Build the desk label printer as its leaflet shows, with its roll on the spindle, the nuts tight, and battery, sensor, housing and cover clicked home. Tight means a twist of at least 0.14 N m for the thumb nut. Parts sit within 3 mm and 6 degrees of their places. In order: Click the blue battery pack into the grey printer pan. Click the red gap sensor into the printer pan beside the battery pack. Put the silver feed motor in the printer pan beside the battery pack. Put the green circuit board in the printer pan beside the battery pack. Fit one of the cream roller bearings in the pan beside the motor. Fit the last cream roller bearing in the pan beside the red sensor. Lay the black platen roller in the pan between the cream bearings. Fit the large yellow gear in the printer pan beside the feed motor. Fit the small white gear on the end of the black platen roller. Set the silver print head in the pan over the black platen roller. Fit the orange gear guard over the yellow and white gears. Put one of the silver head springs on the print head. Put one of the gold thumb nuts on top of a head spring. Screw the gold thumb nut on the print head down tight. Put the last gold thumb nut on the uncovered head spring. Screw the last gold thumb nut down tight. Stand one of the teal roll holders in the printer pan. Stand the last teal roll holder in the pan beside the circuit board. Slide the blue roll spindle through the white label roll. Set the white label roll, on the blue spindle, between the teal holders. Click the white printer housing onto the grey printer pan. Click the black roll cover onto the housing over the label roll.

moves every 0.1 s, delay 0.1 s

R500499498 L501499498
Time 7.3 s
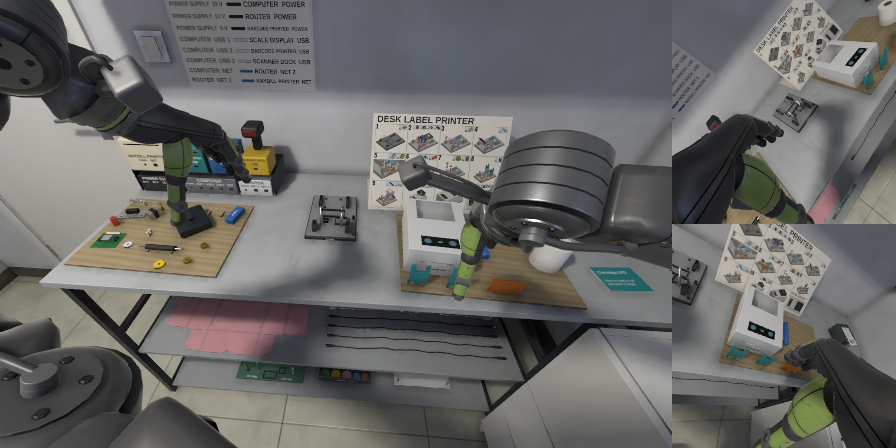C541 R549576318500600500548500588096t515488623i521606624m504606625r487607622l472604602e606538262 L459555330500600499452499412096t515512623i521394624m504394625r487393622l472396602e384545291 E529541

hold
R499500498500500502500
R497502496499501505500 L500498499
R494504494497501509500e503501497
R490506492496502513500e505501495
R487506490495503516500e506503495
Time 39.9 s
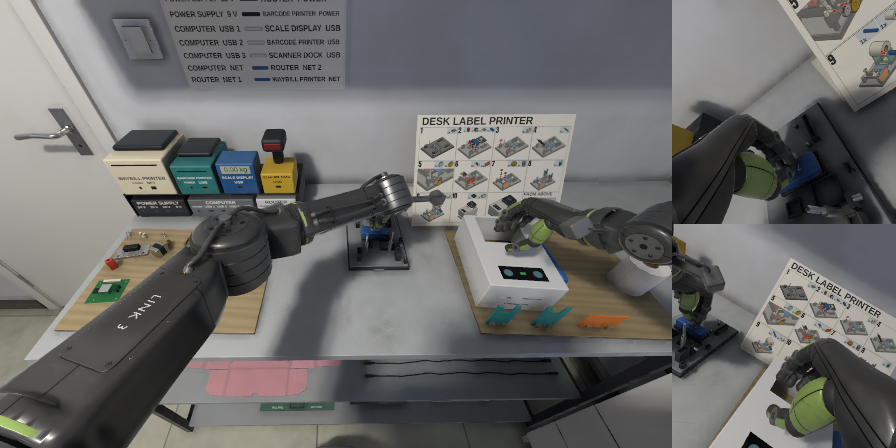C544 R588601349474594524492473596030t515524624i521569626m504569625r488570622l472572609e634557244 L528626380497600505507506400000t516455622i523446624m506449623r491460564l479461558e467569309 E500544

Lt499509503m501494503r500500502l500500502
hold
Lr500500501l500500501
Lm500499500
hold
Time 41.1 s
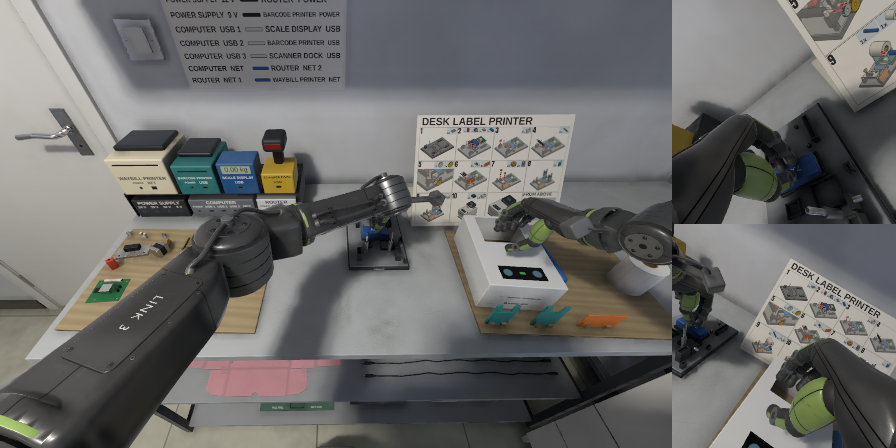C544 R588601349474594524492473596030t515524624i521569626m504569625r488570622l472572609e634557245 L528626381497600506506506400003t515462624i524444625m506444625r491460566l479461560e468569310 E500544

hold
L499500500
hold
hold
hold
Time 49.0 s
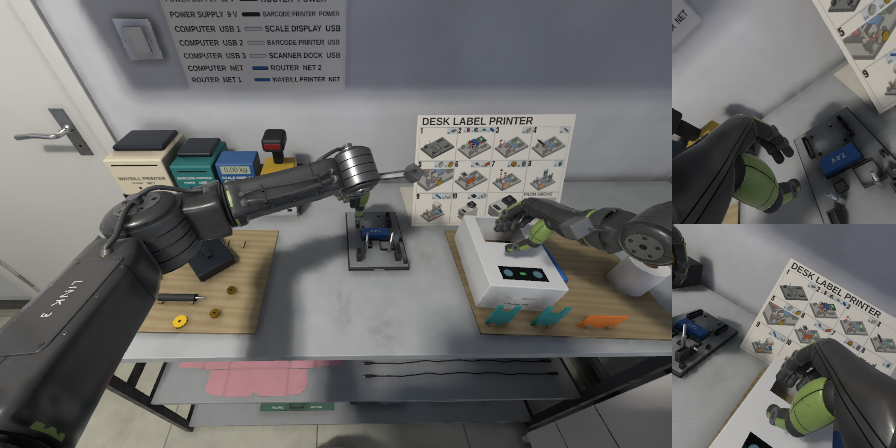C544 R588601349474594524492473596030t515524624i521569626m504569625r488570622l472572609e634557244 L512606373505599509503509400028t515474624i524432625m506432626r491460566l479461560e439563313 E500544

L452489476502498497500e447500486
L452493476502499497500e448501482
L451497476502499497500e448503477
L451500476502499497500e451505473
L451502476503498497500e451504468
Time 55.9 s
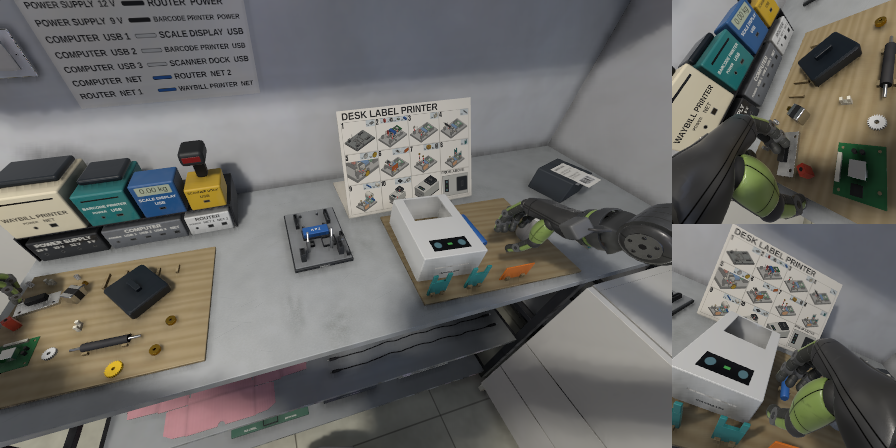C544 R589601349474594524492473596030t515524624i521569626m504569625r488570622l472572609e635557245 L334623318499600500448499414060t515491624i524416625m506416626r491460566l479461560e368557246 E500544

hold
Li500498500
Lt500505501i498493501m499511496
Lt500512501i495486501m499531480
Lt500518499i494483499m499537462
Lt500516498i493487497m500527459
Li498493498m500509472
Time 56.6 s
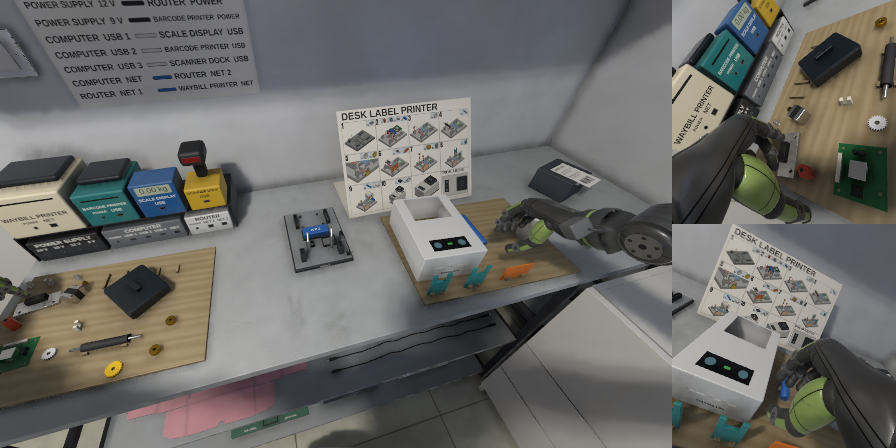C544 R589601349474594524492473596030t515524624i521569626m504569625r488570622l472572609e635557245 L334623318499600500448499414065t515505625i519399626m505451597r491460566l479461560e368557246 E500544

Li498497499m501502489
Lm501501494
Lm501501496
L501499499t500489501i499511501
L501500499i499512501
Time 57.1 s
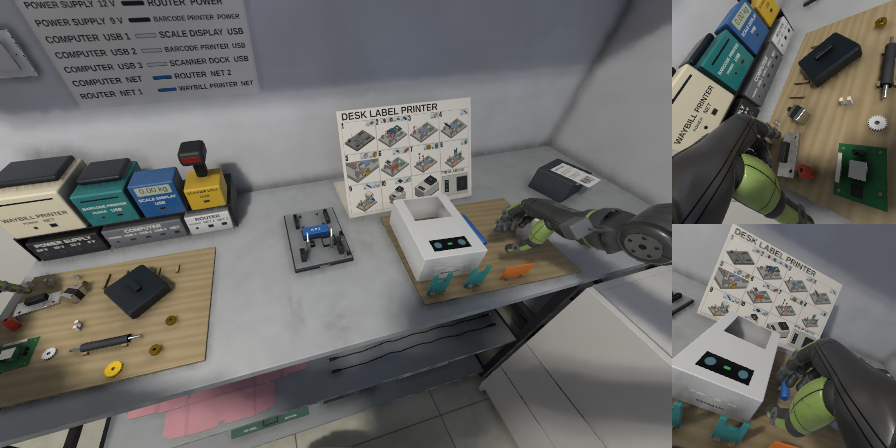C544 R589601349474594524492473596030t515524624i521569626m504569625r488570622l472572609e635557245 L334623318499600500448499414071t515512623i516395624m506456576r491460566l479461560e368557246 E500544

L501500499t500485501i500513501
L502501499500501499500t500488500i500512500
L503501499t500487500i500512500
L502502500499501500500t500487500i500511500
L502504500t500488500i500512500
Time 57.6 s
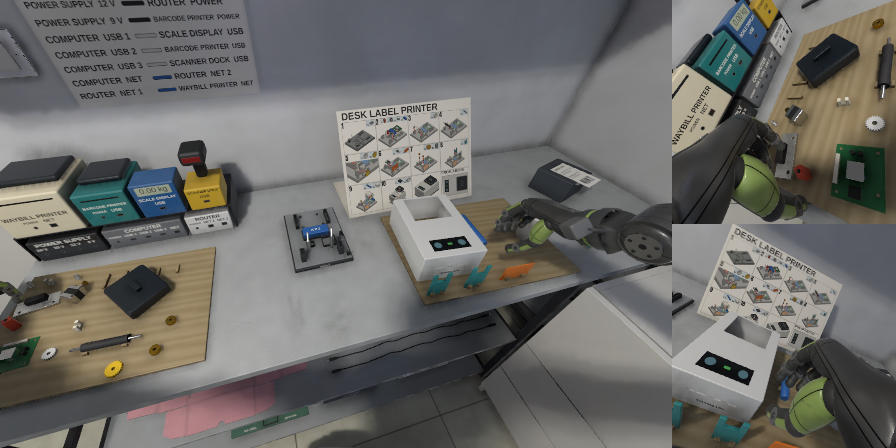C544 R589601349474594524492473596030t515524624i521569626m504569625r488570622l472572609e635557245 L335624317500600500447500415041t515493624i515416625m506456575r491460566l479461560e368558246 E500544

L502506500t500490500i500511500
L502509499t500492500i500505500
L501513499t500498500i500504500
L501512499t500497500
L501508499t500498499i500505499m500500499
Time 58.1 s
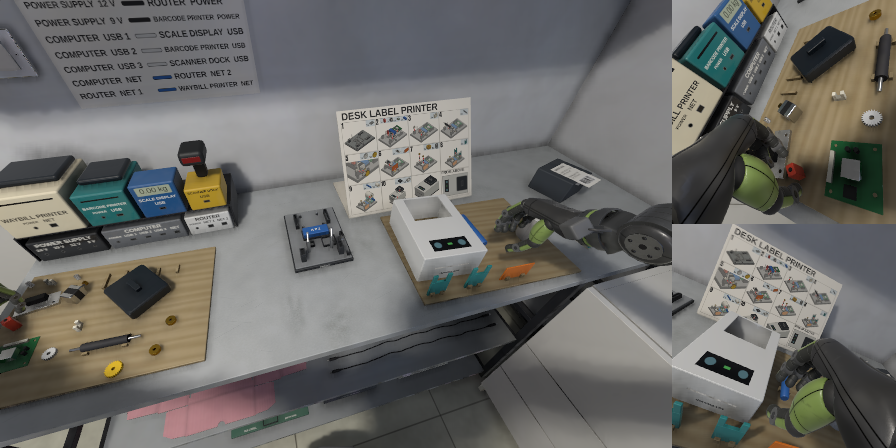C544 R589601349474594524492473596030t515524624i521569626m504569625r488570622l472572609e635557245 L336629317500600499447499415021t515479624i515428626m506457574r491460566l479461560e369559248 E500544

L501504500500501500500t501488498i501513497m500500497r499500498l500500498
Lt500499500i500499500m499500500r499500500l501500500
Li500496501m500500501r500500501
Lm500500502l500500501
Lt500497500i500503500
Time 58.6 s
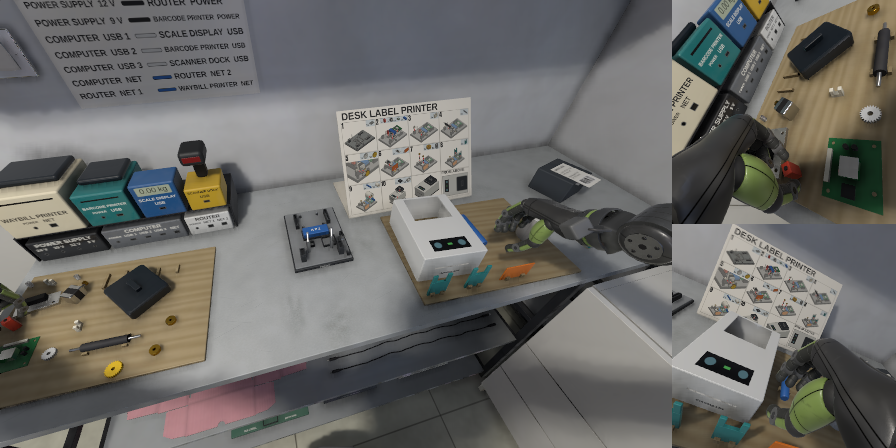C544 R589601349474594524492473596030t515524624i521569626m504569625r488570622l472572609e635557245 L336631317500600499446499416016t515475624i516431625m506457574r490460566l479461559e369560249 E500544

Lt500495500
Lt500495500
Lt500496500i500504500
Lt500496500
Li500504500
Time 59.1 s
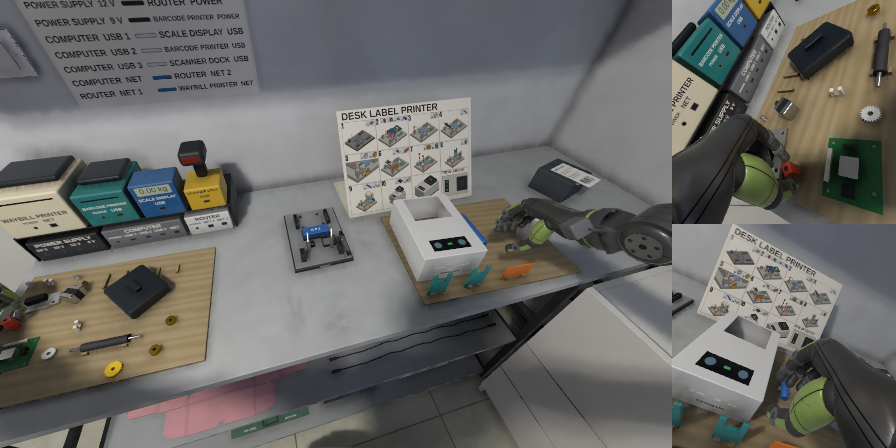C544 R589601349474594524492473596030t515524624i521569626m504569625r488570622l472572609e635557245 L336631318500600499446499416009t515470624i516436625m506457574r490460566l478461560e369560249 E500544

Lt500496500i500504500
Lt500496500i500504500
Lt500501500i499500500
Lt501491497i502510497m500500499r500500499l500500499
Lt502480492i504520492m500500497r500500497l501500497
Lt503473488i505526488
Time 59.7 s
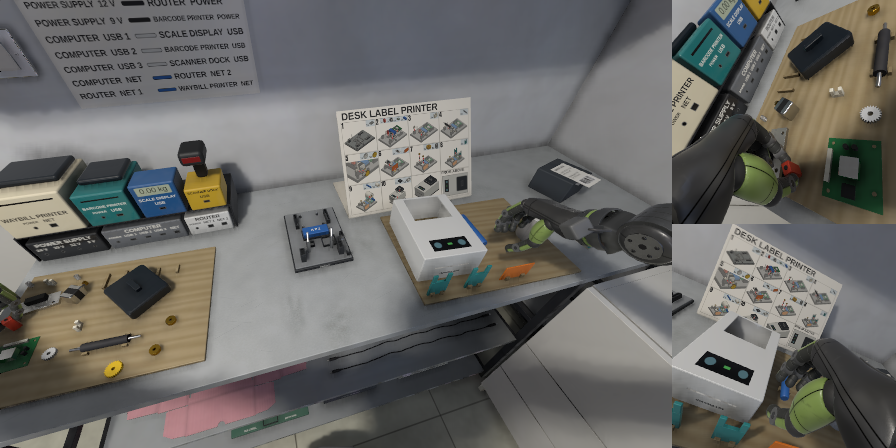C544 R589601349474594524492473596030t515524624i521569626m504569625r488570622l472572609e635557245 L336631317500600499446499416003t515466624i516440625m506457574r490460566l478461559e369560249 E500544

Lt503474489m500500497r500500497
Li503526488m500500497r500500497l501500498
Lm500500497l500500498
Lm500500497r500500497l500500498
Li503526488m500500497r500500497l500500498
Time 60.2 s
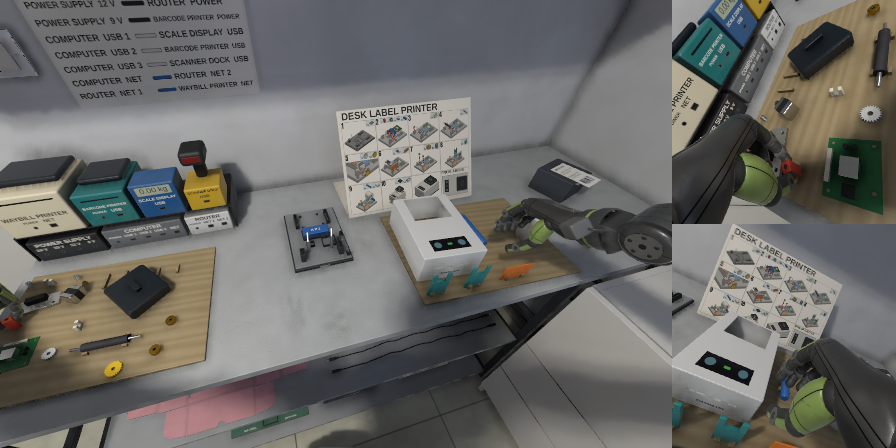C544 R589601349474594524492473596030t515524624i521569626m504569625r488570622l472572609e635557245 L336631317500600499446499416001t515465623i518440625m506456569r491460561l479461555e369560249 E500544

R499498500 L501496499
R495494502500498500500 L502493499m500500497r500499497l500499498
R488491506500497500500 L506489501501501500500
R481489511500496501500 L513485504501503500500
R473488516500494501500 L523483508501505500500t505475489m500499498r499499499l500499499
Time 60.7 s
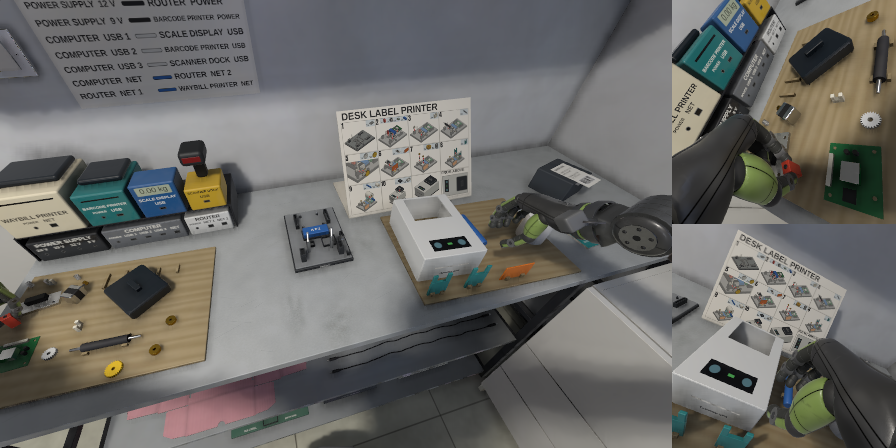C544 R585599351473594523489474596030t515524624i521569626m504569625r488570622l472572609e635558247 L337628318500600499445499416001t515465623i517440625m506456565r491459557l479460552e369559248 E500544

R466490521501492500500 L533482512502507501500
R461495523501492500500 L541484514502508501500
R460501523500492501500 L547488516502508500500r500499499l500499499
R463506520500493501500 L550491517502508500500
R469508517501494500500 L551493518502507500500
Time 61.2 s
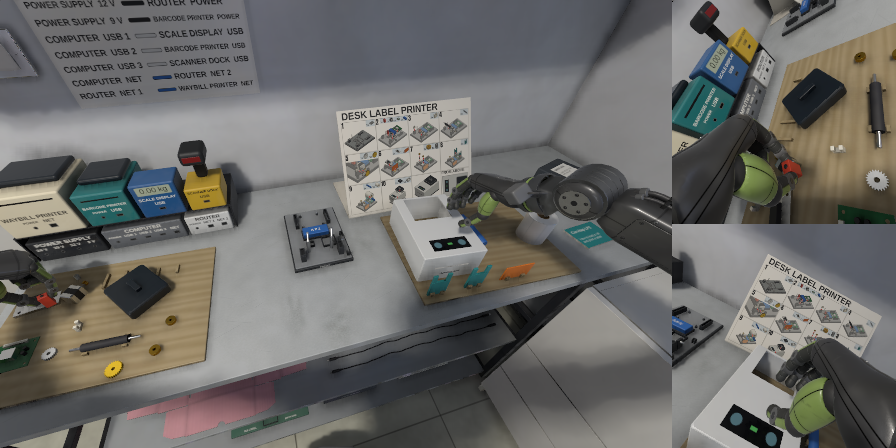C544 R564596363469593518475473593030t515524624i521569626m504569625r488570622l472572609e628565265 L358621326499600503434501425002t515465623i517440625m506455563r490458556l478458551e368556242 E500544

R477508512501495500500 L551494517502507500500
R486507507500496501500 L551495517503507500500
R493505503 L551496517502507500500
R498502501501499500500 L551497517502506499500
L551497517502506499500e503502519
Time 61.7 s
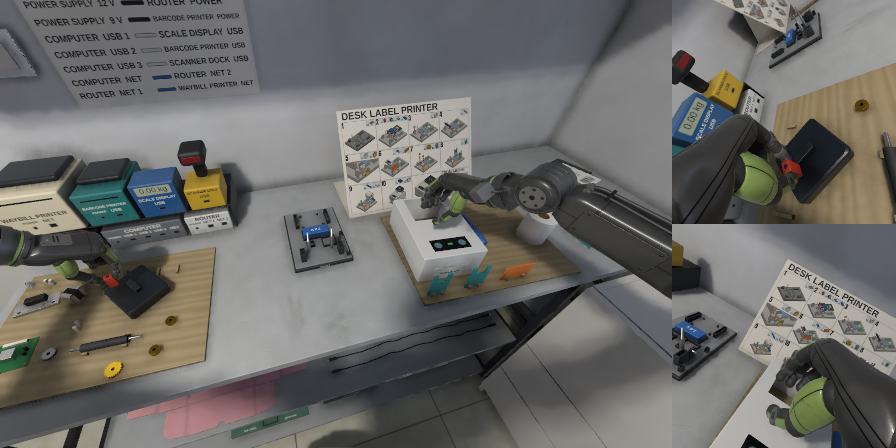C544 R554600368468593516468473591030t515524624i521569626m504569625r488570622l472572609e622570275 L386619336499600506425503434002t515465623i517440625m506455563r490458556l478458551e368557245 E500544

L551498517502506500500e504502524
L551498518502506500500e506504526
Re501498500 L551499517502506500500e507505527
L551498517502506500500
L551497517502506500500
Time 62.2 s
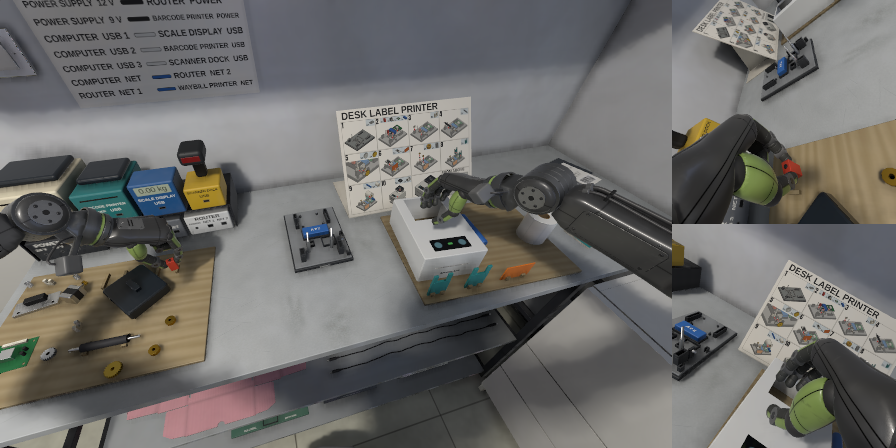C544 R554600368468593517468472591030t515524624i521569626m504569625r488570622l472572609e622569275 L414618346500600510418506443002t516465623i517440625m506455563r490458556l478458551e371558258 E500544

L550497517502506499500
L550496518502506499500
L550495517502506500500e519500535
L551494517503506500500
L550494517503506499500
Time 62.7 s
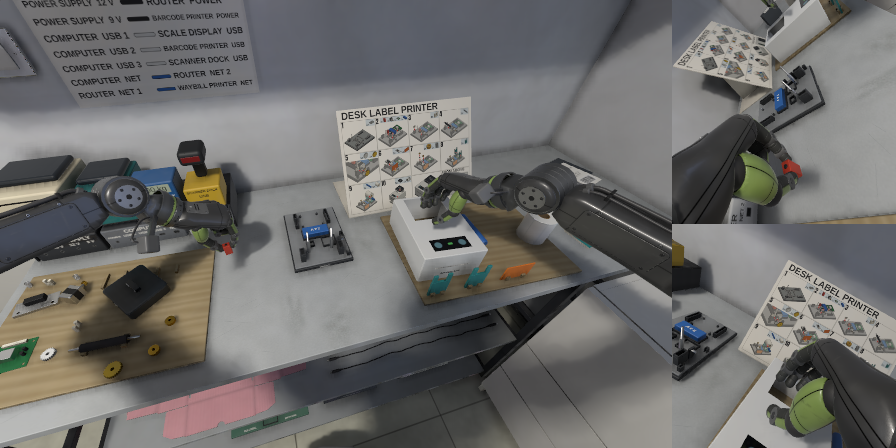C544 R554600368468593517468473591030t515524624i521569626m504569625r488570622l472572609e622569275 L439617355502599512412508452002t516465623i517440625m506455563r490458556l478458551e379560276 E500544

L550495517502507499500
L550495517502508499500
L550495517502508499500e532501531
L547497515503508499500
L543499514503508499500
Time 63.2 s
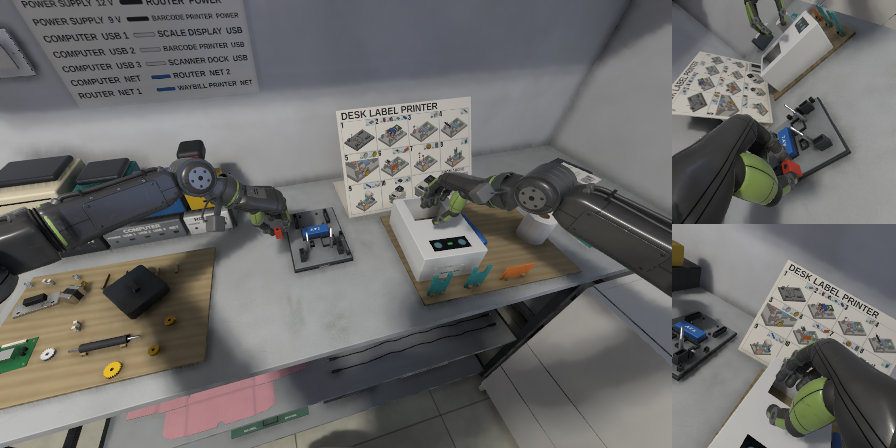C544 R554600368468593517468472591030t515524624i521569626m504569625r488570622l472572609e622569275 L469615366506599515406511467002t516465623i517440625m506455563r490458556l478458551e394562293 E500544

L535504511502506499500t505475490r500499500
L525511508502505499500
L514517505
L505520501501501500500
L500517499
